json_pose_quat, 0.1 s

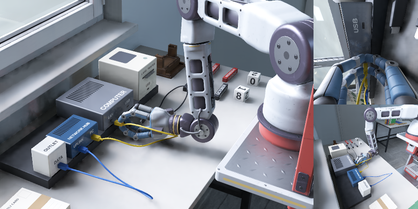R 745 -139 791, 97 23 -11, -11 0 -99, 0, tips 18 -6 142, 18 4 141, -18 10 144, -18 -11 144. Base. Camera 11 1011 1661, 41 -76 -51, -87 -49 2
{"arm": {"position": [0.745, -0.139, 0.791], "rotation": [0.527, -0.579, 0.469, -0.408], "gripper": 0.000, "thumb": [0.018, -0.006, 0.142], "index": [0.018, 0.004, 0.141], "middle": [-0.018, 0.010, 0.144], "ring": [-0.018, -0.011, 0.144]}, "base": [0.000, 0.000, 0.000]}

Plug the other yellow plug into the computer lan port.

{"arm": {"position": [0.747, -0.138, 0.791], "rotation": [0.528, -0.580, 0.468, -0.408], "thumb": [0.018, 0.018, 0.126], "index": [0.018, -0.028, 0.117], "middle": [-0.018, -0.030, 0.113], "ring": [-0.018, 0.030, 0.113]}}
